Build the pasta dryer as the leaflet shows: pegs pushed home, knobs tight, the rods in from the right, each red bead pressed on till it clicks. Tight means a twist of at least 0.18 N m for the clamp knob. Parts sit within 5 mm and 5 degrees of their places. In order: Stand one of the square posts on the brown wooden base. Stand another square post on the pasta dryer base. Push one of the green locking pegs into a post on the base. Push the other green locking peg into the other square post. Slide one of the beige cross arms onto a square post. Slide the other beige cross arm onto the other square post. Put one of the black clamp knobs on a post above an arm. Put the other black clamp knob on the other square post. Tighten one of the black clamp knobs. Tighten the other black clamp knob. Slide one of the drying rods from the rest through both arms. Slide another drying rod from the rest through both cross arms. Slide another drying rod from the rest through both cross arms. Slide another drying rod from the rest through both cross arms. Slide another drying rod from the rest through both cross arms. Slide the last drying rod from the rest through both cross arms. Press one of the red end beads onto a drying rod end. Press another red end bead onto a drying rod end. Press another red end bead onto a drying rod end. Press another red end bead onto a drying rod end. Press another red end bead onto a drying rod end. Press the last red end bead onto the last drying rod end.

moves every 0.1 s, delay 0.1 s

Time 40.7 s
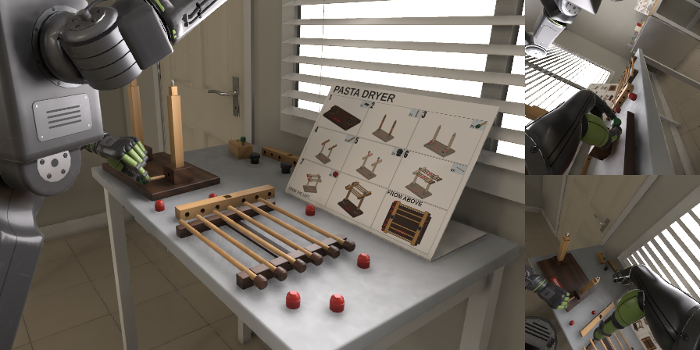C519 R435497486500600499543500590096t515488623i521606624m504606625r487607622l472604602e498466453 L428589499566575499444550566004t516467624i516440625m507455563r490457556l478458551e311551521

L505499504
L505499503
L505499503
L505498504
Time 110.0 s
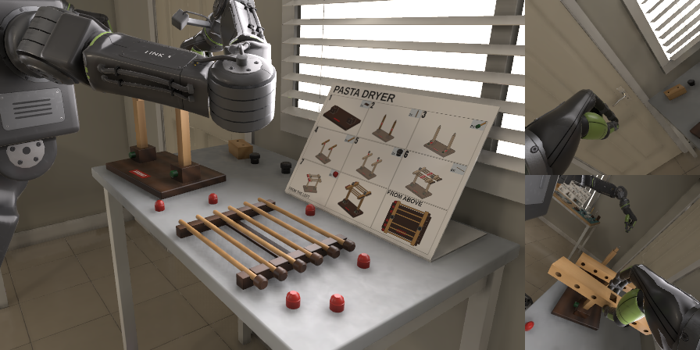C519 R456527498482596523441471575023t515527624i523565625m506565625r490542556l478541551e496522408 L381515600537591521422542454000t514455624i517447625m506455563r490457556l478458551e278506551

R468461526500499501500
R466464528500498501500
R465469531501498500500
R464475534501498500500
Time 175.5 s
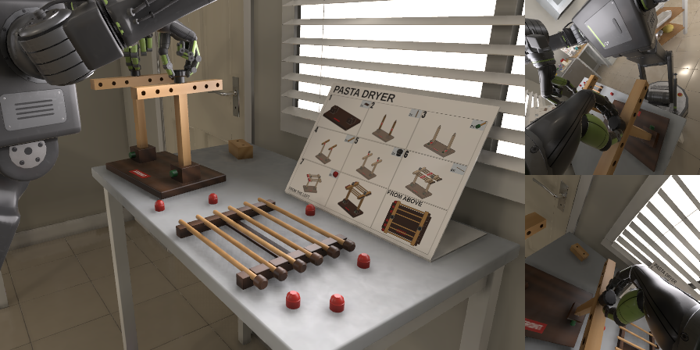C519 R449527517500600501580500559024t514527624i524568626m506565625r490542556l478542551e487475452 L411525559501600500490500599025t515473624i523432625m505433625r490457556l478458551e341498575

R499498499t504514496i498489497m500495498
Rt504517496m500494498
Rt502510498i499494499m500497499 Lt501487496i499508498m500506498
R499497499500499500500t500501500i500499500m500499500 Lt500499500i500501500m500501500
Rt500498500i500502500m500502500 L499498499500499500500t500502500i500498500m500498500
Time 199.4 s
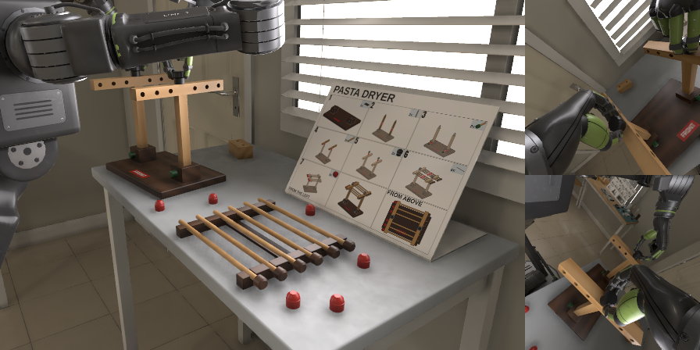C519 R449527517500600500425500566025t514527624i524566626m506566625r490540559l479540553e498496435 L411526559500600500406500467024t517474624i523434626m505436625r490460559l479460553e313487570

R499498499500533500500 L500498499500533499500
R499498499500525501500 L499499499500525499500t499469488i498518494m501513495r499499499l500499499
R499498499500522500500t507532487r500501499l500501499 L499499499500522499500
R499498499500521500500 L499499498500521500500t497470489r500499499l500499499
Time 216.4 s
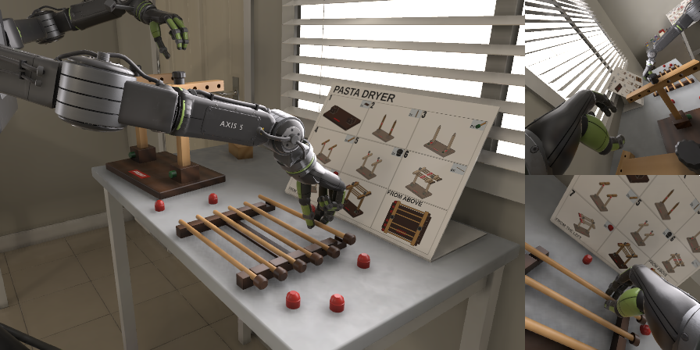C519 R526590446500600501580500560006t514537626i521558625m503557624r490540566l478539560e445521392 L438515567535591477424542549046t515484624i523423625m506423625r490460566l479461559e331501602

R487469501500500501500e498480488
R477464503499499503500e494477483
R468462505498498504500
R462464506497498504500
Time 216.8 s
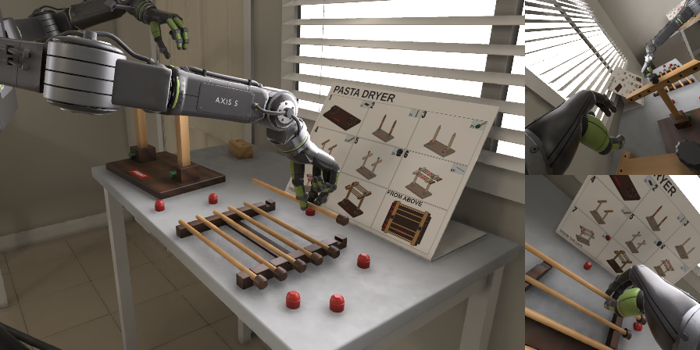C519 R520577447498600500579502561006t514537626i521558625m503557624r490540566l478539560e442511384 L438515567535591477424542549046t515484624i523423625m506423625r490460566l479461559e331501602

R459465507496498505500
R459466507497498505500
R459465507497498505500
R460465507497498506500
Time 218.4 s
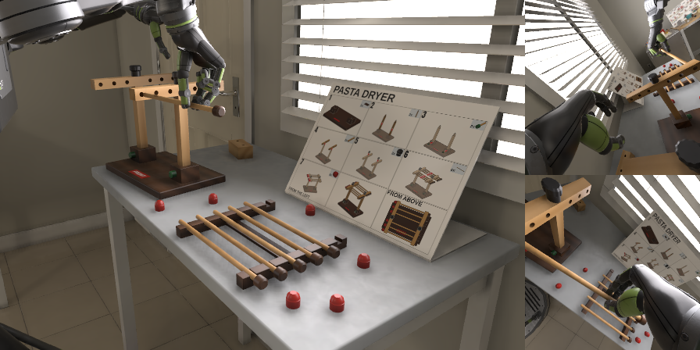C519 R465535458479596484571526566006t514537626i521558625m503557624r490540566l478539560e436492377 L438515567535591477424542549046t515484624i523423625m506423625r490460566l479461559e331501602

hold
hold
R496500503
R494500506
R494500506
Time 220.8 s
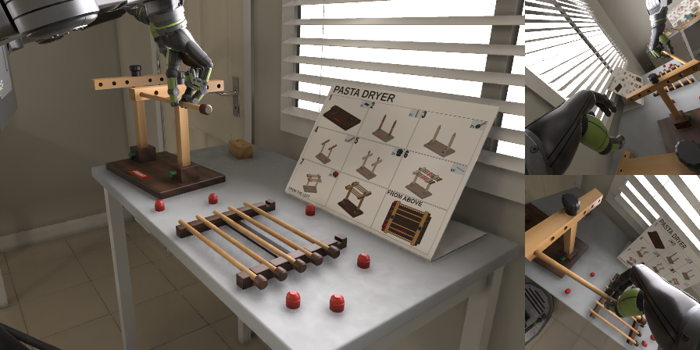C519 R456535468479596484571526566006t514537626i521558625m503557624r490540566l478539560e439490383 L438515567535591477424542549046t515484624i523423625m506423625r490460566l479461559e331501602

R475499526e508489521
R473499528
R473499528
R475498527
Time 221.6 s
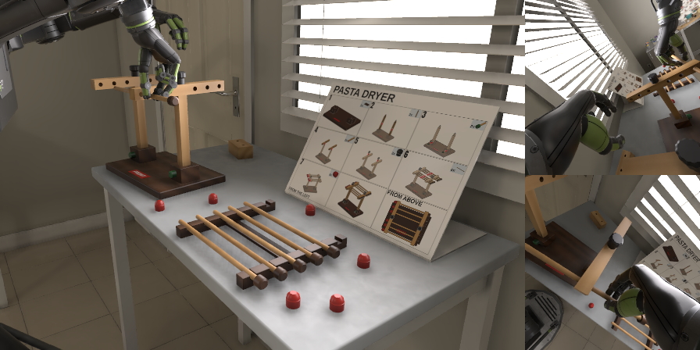C519 R438535488479596485571526565006t514537626i521557625m503557624r490540566l478539560e445483403 L437515567535591477424542549046t515484624i523423625m506423625r490460566l479461559e331501602

hold
hold
hold
hold
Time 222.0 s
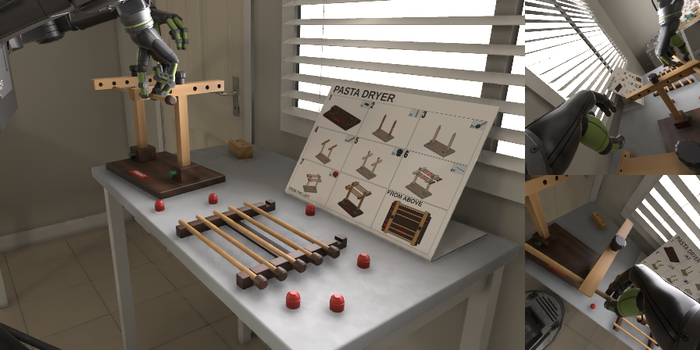C519 R437535489479596485571526565006t514537626i521557625m503557624r490540566l478539560e445483404 L437515567536591477424542549046t515484624i523423625m506423625r490460566l479461559e331501602

R499499499t499501499i500498499m500498499
R499499500t501500500i500500501m500499500
Rt500498500i500502500m500502500
R499498499t500497500i500505500m500505500
R501490499t500489499i500509499m500511500
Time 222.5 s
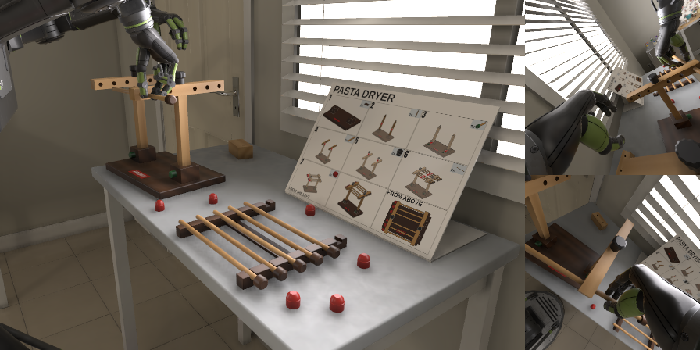C519 R437535489478596485571526565009t514534626i521559626m503558624r490540566l478539560e445483404 L437515567536591477424542549046t515484624i523423625m506423625r490460566l479461559e331501602

R502482501t500492499i501506500m501508501
R495478510t501496499i502503500m502502501e497485513
R485479519499499499500t501501499
R473485527m502498500
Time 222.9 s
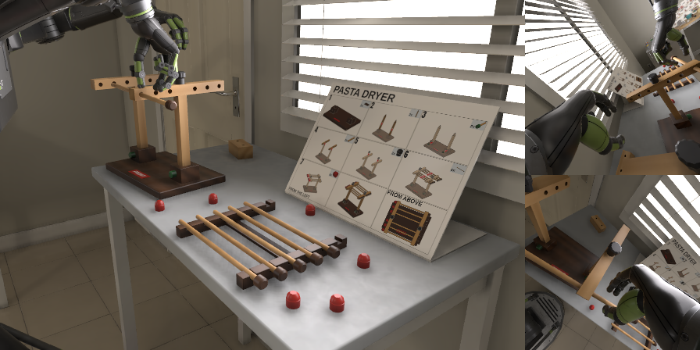C519 R436528492479597485571526565024t515527625i523565625m505566625r490540566l478539560e444477409 L438515567535591477424542549046t515484624i523423625m506423625r490460566l479461559e331501602

R465493532499500499500
R464498533499500499500
R468502529
R480508519
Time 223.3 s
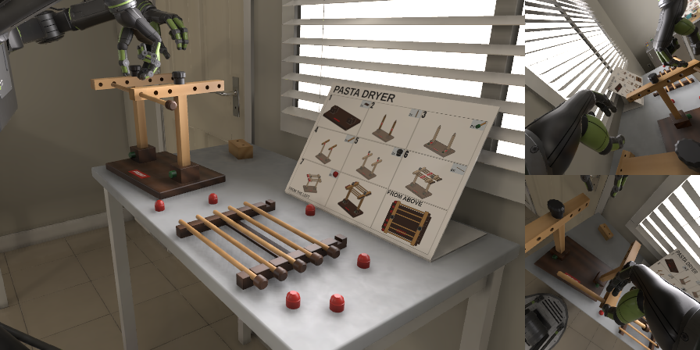C519 R422526506481596482571526565022t515528624i523565625m506565625r490540566l478539560e442472428 L437515567535591477424542549046t515484624i523423625m506423625r490460566l479461559e331501602

R494512508500501500500e498500514
R500509501e499500506
R500502499e500501503
hold
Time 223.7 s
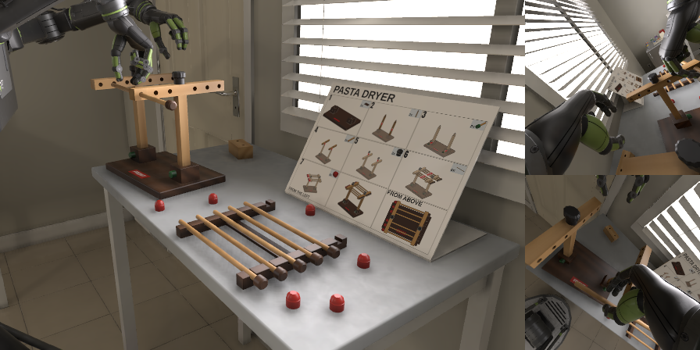C519 R419530510480596482572527564022t515528624i523565625m506565625r490540566l478539560e442472431 L438515567535591477424542549046t515484624i523423625m506423625r490460566l479461559e332501602

hold
R498504498
R497509496
R497512495
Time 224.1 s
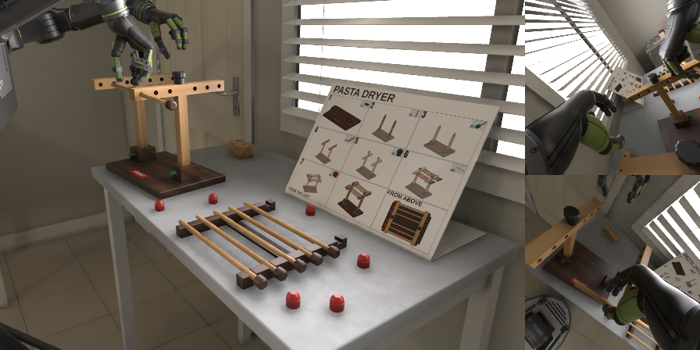C519 R419531510480596482571527565022t515528624i523565625m506565625r490540566l478539560e443473432 L437515567536591477424542549046t515484624i523423625m506423625r490460566l479461559e331501602

R497510495
R497506497
hold
R499499499
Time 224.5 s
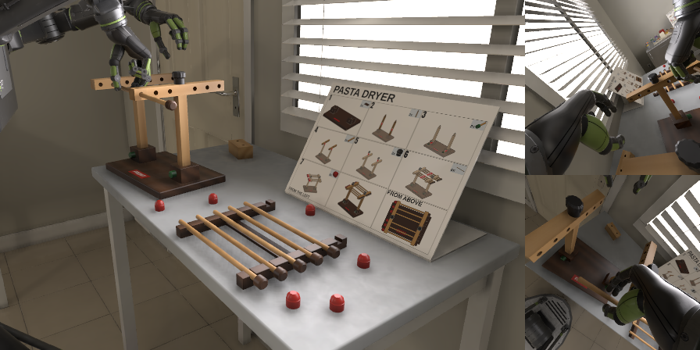C519 R418535509480596482572527564022t515528624i523565625m506565625r490540566l478539560e443474432 L437515567535591477424542549046t515484624i523423625m506423625r490460566l479461559e331501602

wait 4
R500499498
hold
hold
hold
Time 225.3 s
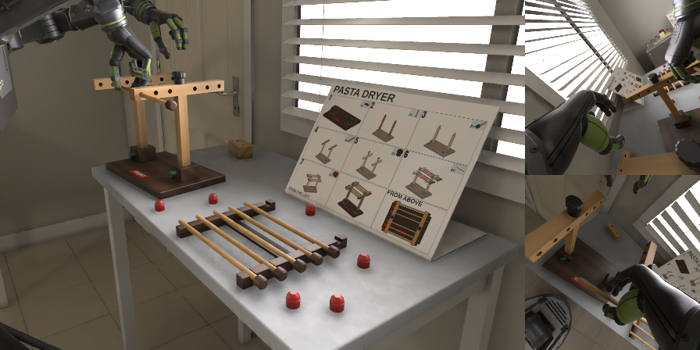C519 R418535509480596482572527565022t515528624i523565625m506565625r490540566l478539560e443474431 L437515567536591477424542549046t515484624i523423625m506423625r490460566l479461559e331501602

Rt499502501i498498500m499497500
hold
Rt500503501i499498500m499497500
Rt501505500i500498500m499496499
Rt501506500i500498500m499496499
Rt501507499i500498500m499496499
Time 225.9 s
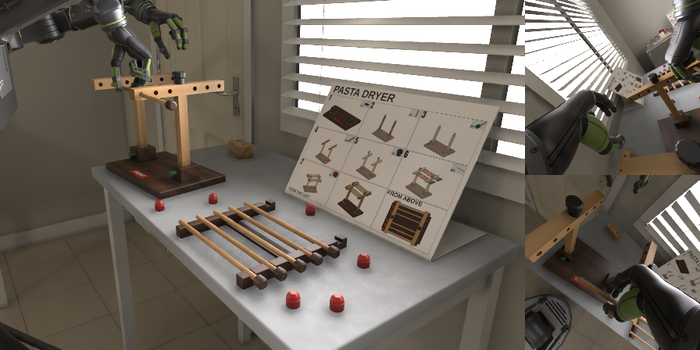C519 R418535509480596482572527565014t515533625i522563625m505560625r490540566l478539560e443474431 L437515567535591477424542549046t515484624i523423625m506423625r490460566l479461559e331501602

Rt501506499i500498500m499496499
Rt501507499i500498500m499496499
Rt500509498i500498500
Rt500510498i500497500m500495498
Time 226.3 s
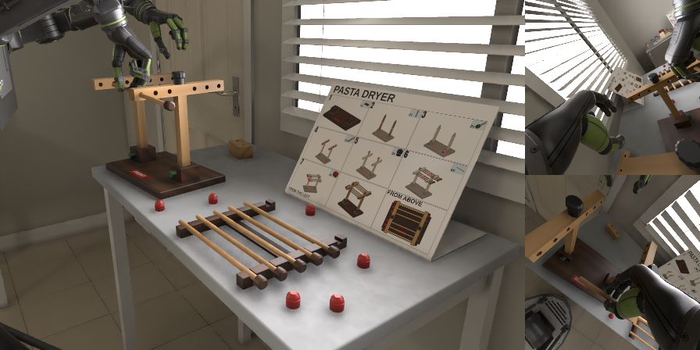C519 R418535509480596482572527565007t515537625i522560625m503559625r490540566l478539560e443474431 L437515567535591477424542549046t515484624i523423625m506423625r490460566l479461559e331501602

hold
Rt500508498
R499499499t499505499i499496499
R495499503500500499500
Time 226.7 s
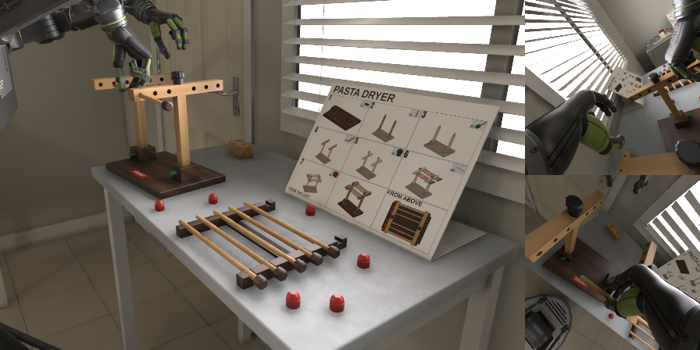C519 R418535509480596482571527565006t515538625i522560626m503559625r490540566l478539560e443474432 L437515567535591477424542549046t515484624i523423625m506423625r490460566l479461559e331501602

R490500509
R485500514499500499500
R482500517498500498500
R481500518
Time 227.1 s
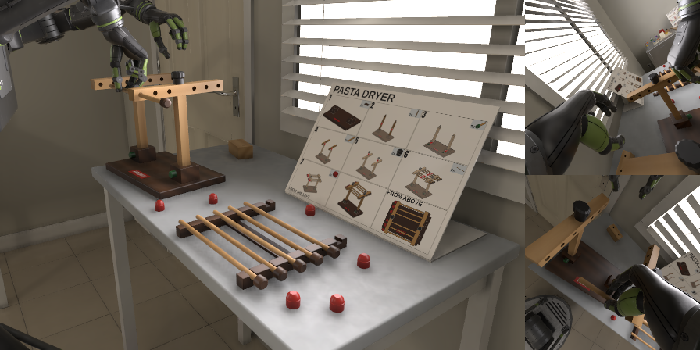C519 R414535514482596481572527564006t514537626i521558626m503558625r490540566l478539560e440473441 L437515567535591477424542549046t515484624i523423625m506423625r490460566l479461559e331501602

R482500517499500499500
R486500513499500499500
R489500509499500499500
R494500504e494497509
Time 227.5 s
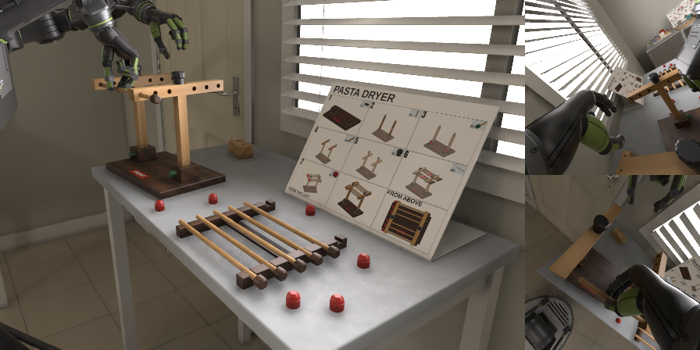C519 R407536521484596478572526564006t514537626i521558625m503558625r490540566l478539560e437472450 L437515567535591477424542549046t515484624i523423625m506423625r490460566l479461559e331501602

hold
hold
hold
R498497501501500500500
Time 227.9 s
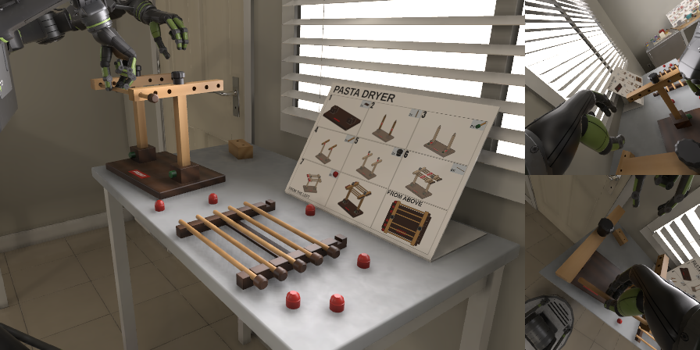C519 R406536522484596478572527564006t514537626i521558625m503558625r490540566l478539560e436471451 L437515567535591477424542549046t515484624i523423625m506423625r490460566l479461559e332501602

R497497503501501501500
hold
R499499499
hold
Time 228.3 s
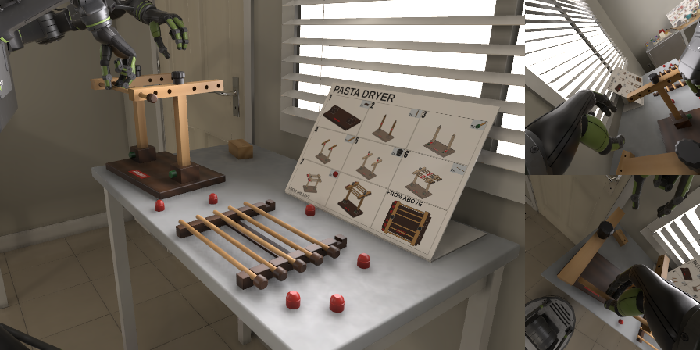C519 R406535523483596479573527563006t514537626i521558625m503558625r490540566l478539560e436471451 L437515567536591477424542549046t515484624i523423625m506423625r490460566l479461559e331501602

hold
R497499501
R495499504
R493499506
R491499508
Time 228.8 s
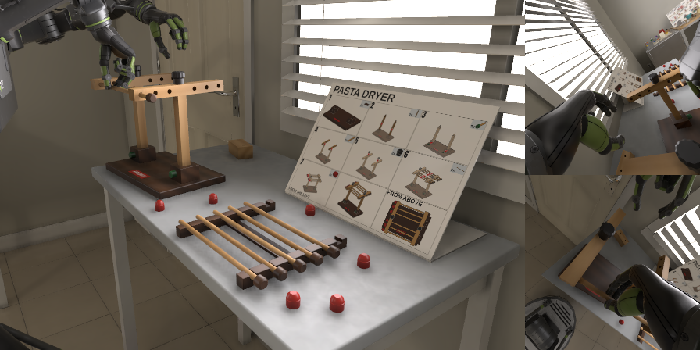C519 R404535525483596479573527563006t514537626i521558625m503558625r490540566l478539560e434471454 L437515567535591477424542549046t515484624i523423625m506423625r490460566l479461559e331501602

R489499510
R487499512
R487499511
R489499509
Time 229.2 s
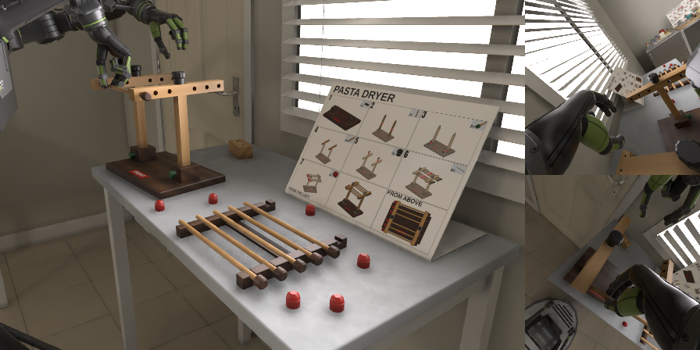C519 R400536530483596479573527563006t514537626i521558625m503558625r490540566l478539560e431471460 L437515567535591477424542549046t515484624i523423625m506423625r490460566l479461559e331501602

R494499504
R498499500
hold
hold
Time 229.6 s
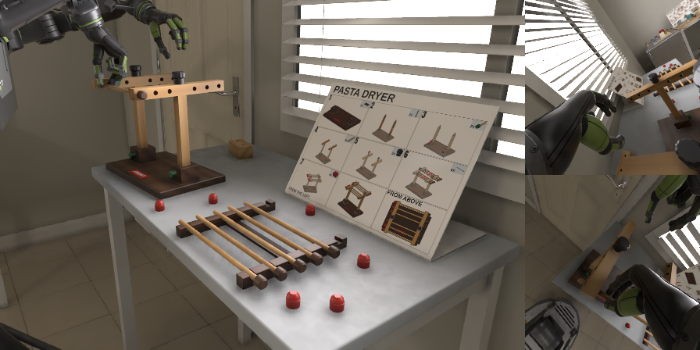C519 R398536532483596479573527563006t514537626i521558625m503558625r490540566l478539560e430471461 L437515567535591477424542549046t515484624i523423625m506423625r490460566l479461559e332501602

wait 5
R499499499t499500500i500499500m500498499
Rt500499500i500499500m500499500
Rt500498500i500502500m500502500
R499497499t500497500i500505500m500505500
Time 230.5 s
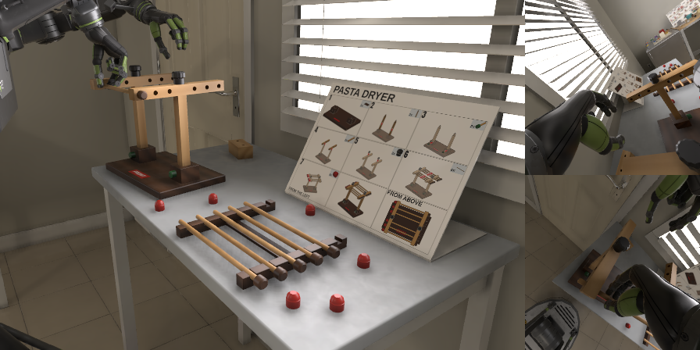C519 R398536532483596479573527563008t514535626i521558626m503558625r490540566l478539560e430471462 L437515567535591477424542549046t515484624i523423625m506423625r490460566l479461559e332501602

R501489500t500489499i500510500m500511500
R505480500t501492499i501506500m502508501
R515474493501500499500t501496499i502502500m503501501
R525474484m502498500
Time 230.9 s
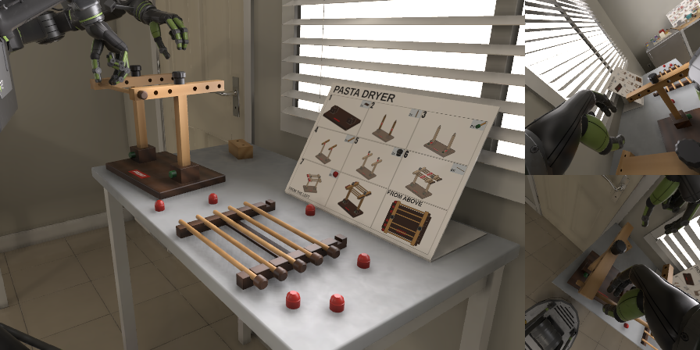C519 R399530533483596479573526563025t514527625i522566626m504568625r490540566l478539560e430469459 L437515567536591477424542549046t515484624i523423625m506423625r490460566l479461559e332501602

R535478474502501499500t500501500m501498500e515492465
R541484467503501498500
R542486464502501498500
R541487465502501498500
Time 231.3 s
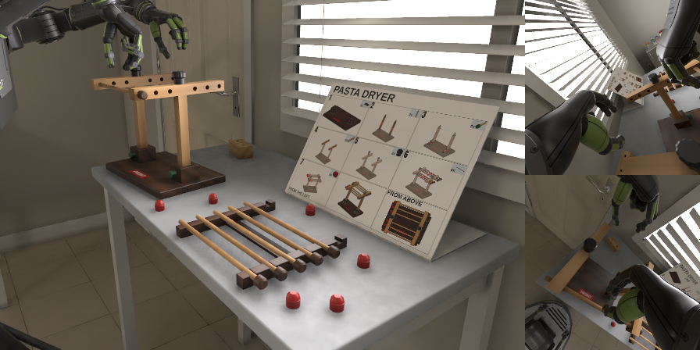C519 R415522522485597483574522564023t515527625i523565626m506565626r490540566l478539560e438468441 L438515567536591477424542549046t515484624i523423625m506423625r490460566l479461559e332501602

R541487466502501498500
R542487465502501498500e509505455
R542488465502501498500
R542490464502500498500
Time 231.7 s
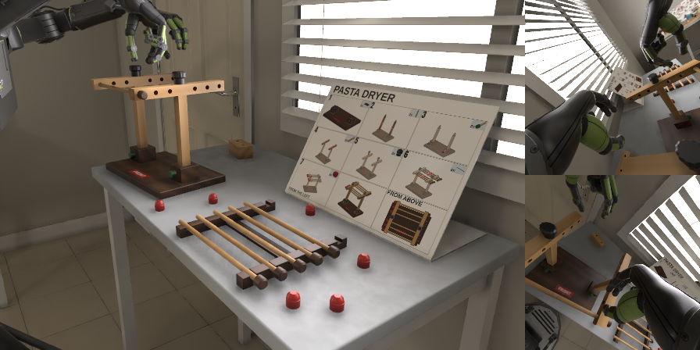C519 R434516507488598486575518563023t515528625i523565626m506565626r490540566l478539560e442470421 L437515567536591477424542549046t515484624i523423625m506423625r490460566l479461559e331501602

R543495463502500498500
R543500463502501498500
R542507464502501498500e500517463
R541512465502501498500e498517465
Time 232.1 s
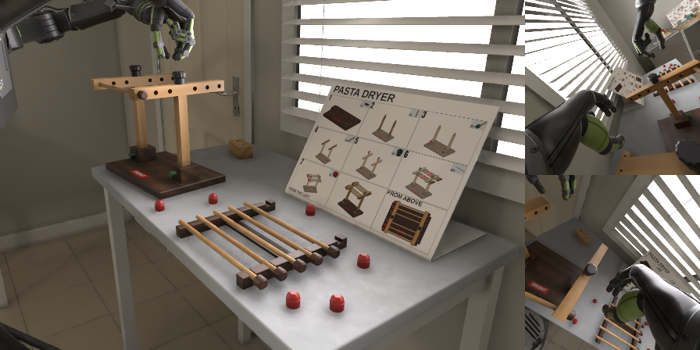C519 R453515492490599490576514563023t515528625i523565626m506565626r490540566l478539560e443477403 L437515567536591477424542549046t515484624i523423625m506423625r490460566l479461559e331501602

R538518466502501498500
R537524467502501498500
R535530470501501498500
R533534471501501498500
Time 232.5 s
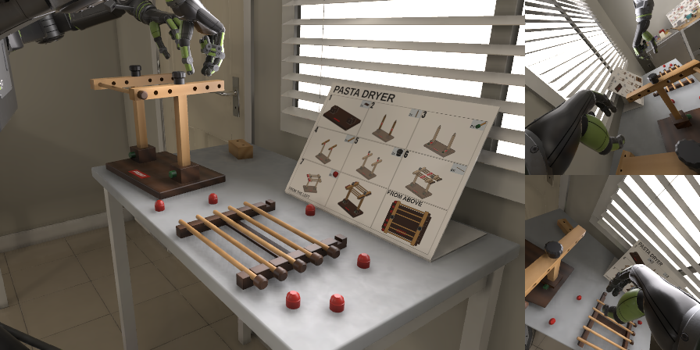C519 R470524479492599493577510563023t515528625i523565626m506565626r490540566l478539560e442487390 L437515567536591477424542549046t515484624i523423625m506423625r490460566l479461559e331501602

R531537472501501498500
R529538473502501498500
R529539474e495520484
R529539474501500498500e495516487
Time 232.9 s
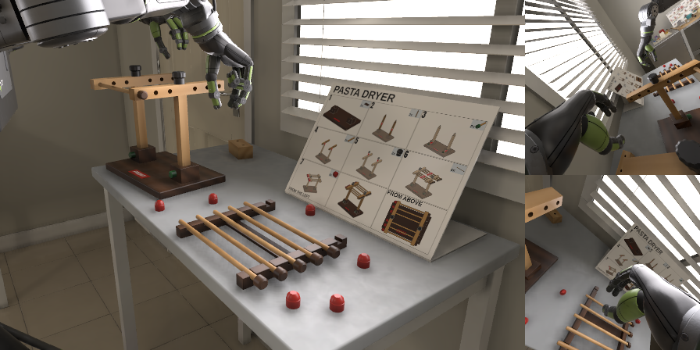C519 R484541467494600495578507562023t515528625i523565626m506565626r490540566l478539560e440497382 L438515567535591477424542549046t515484624i523423625m506423625r490460566l479461559e331501602

R529539474501500498500
R529539474502501498500
R529539474
R528538474502501498500
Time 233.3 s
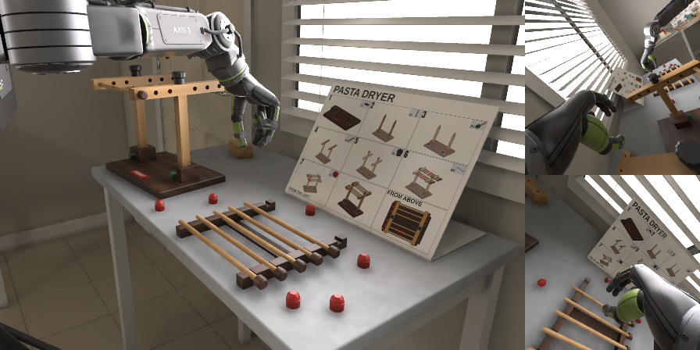C519 R498558456496600497579505561023t515528625i523565626m506565626r490540566l478539560e439505378 L437515567536591477424542549046t515484624i523423625m506423625r490460566l479461559e331501602

R528538475
R528538475501500498500
R527537476502500498500
R525534478e504514509
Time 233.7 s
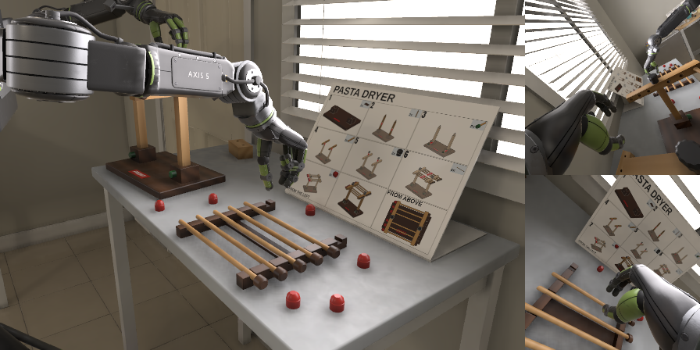C519 R511576446498600499579502561023t515528625i523565626m506565626r490540566l478539560e439513379 L438515567536591477424542549046t515484624i523423625m506423625r490460566l479461559e331501602

R519525483501501499500
R513516489
R506508494
R501501498500500499500
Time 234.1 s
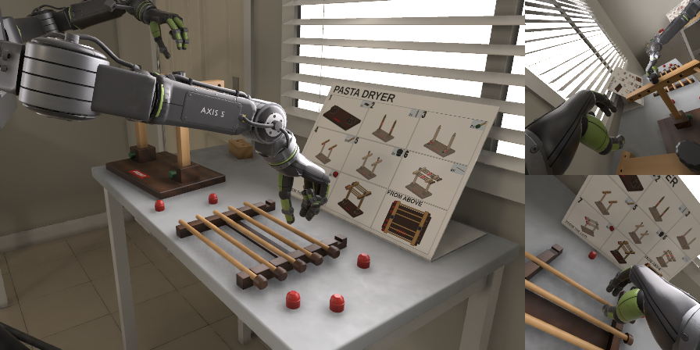C519 R519586439499600501580500560023t515528625i523565626m506565626r490540566l478539560e441516382 L438515567535591477424542549046t515484624i523423625m506423625r490460566l479461559e331501602

hold
hold
hold
hold
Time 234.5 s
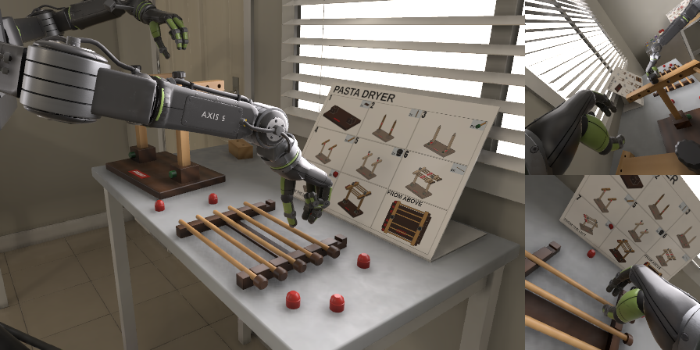C519 R519586439500600501580500560023t515528625i523565626m506565626r490540566l478539560e440516382 L438515567535591477424542549046t515484624i523423625m506423625r490460566l479461559e331500602

hold
R498498501
R498498502
hold
hold
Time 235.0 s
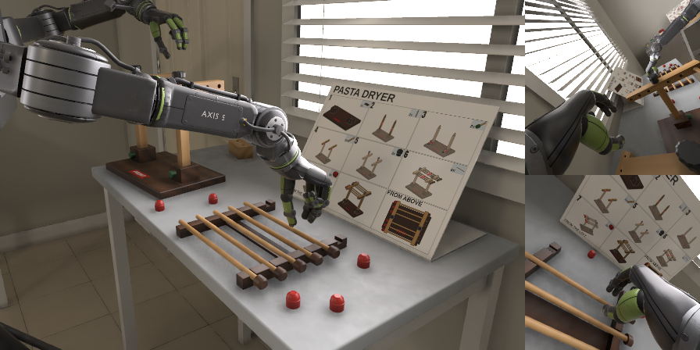C519 R519586440500600501580500560023t515528625i523565626m506565626r490540566l478539560e441516382 L438515567535591477424542549046t515484624i523423625m506423625r490460566l479461559e331500602

hold
R498507499
R498514499
R498517499
R499515500
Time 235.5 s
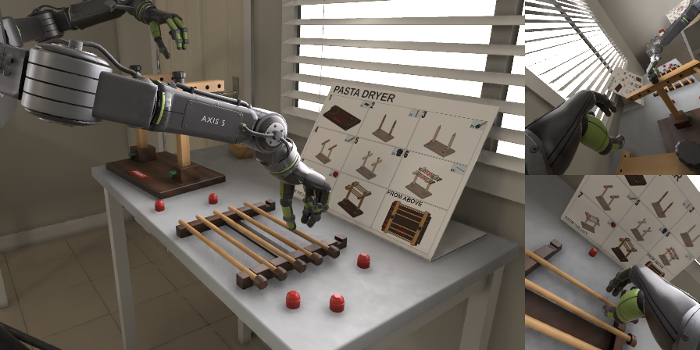C519 R519590440500600501580500560023t515528625i523565626m506565626r490540566l478539560e441519383 L437515567535591477424542549046t515484624i523423625m506423625r490460566l479461559e331501602

R499509500
hold
hold
hold
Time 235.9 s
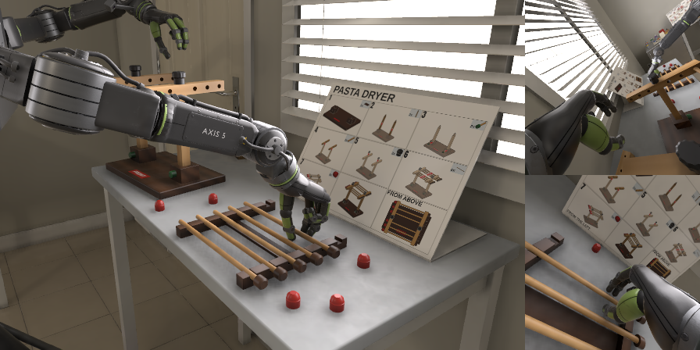C519 R519594440500600501580500560023t515528625i523565626m506565626r490540566l478539560e441520383 L438515567535591477424542549046t515484624i523423625m506423625r490460566l479461559e331500602

Rt500506500i499498500m499496500
hold
Rt500506500i499498500m499496499
Rt501507499i499498500m499496498
Rt501506499i500498500m499496499
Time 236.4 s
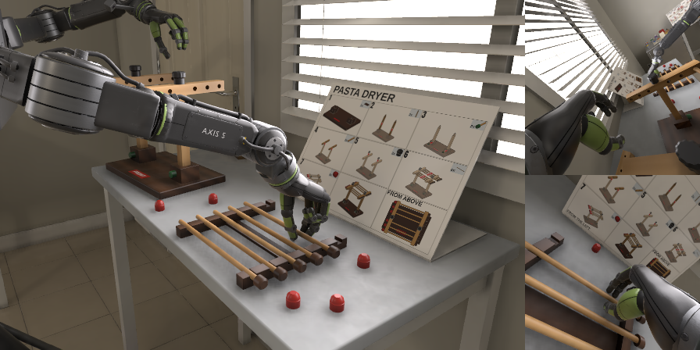C519 R519594439500600501580500560013t515534625i522563626m505561625r490540566l478539560e441520383 L438515567535591477424542549046t515484624i523423625m506423625r490460566l479461559e331500602

Ri500497500m500496499
Rt501507499i500497500
Rt501509498i499497500m500496499
Rt500510497i499496499
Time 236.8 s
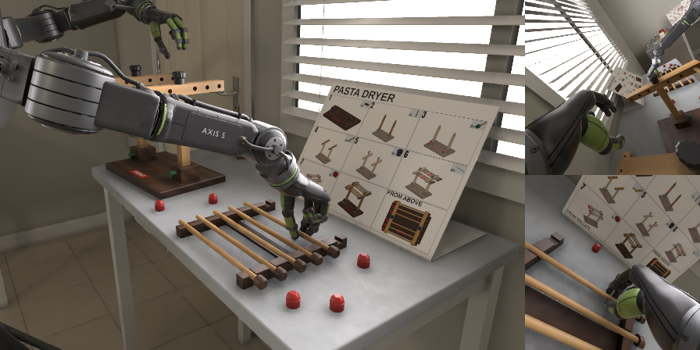C519 R519594439500600501580500560007t515537625i522560626m504559625r490540566l478539560e441520383 L438515567535591477424542549046t515484624i523423625m506423625r490460566l479461559e331500602

Ri500495499
Rt499508497i500495498
hold
R499498500
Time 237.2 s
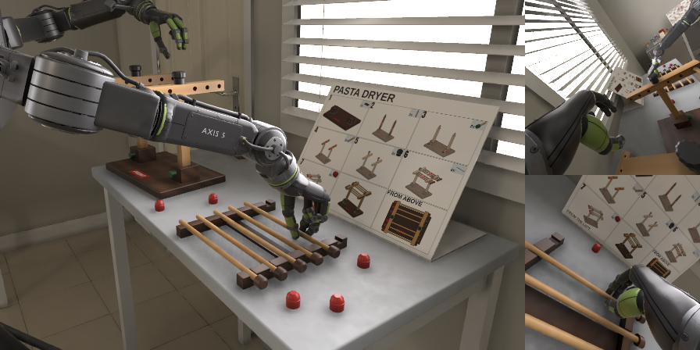C519 R519594440500600501580500560006t515538625i522558625m504559625r490540566l478539560e441520383 L438515567535591477424542549046t515484624i523423625m506423625r490460566l479461559e331500602

R499495500
R499492499
R499491499
R499492500
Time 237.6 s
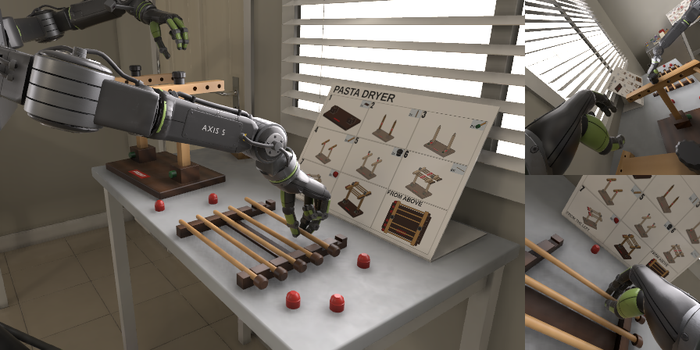C519 R519592439500600501580500560006t515538625i522559625m504559625r490540566l478539560e441519383 L438515567535591477424542549046t515484624i523423625m506423625r490460566l479461559e331500602

R499494500
hold
hold
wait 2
R498489500
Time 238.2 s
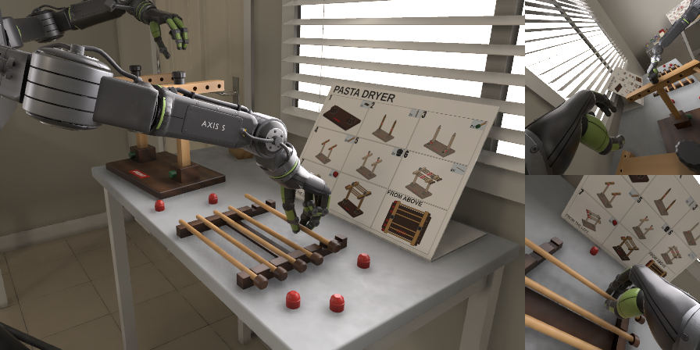C519 R519590439500600501580500560006t515538625i522559625m504559625r490540566l478539560e441518382 L438515567535591477424542549046t515484624i523423625m506423625r490460566l479461559e331500602

R496477501
R489466505e496483490
R479461509500499499500e495480487
R470459513500498499500
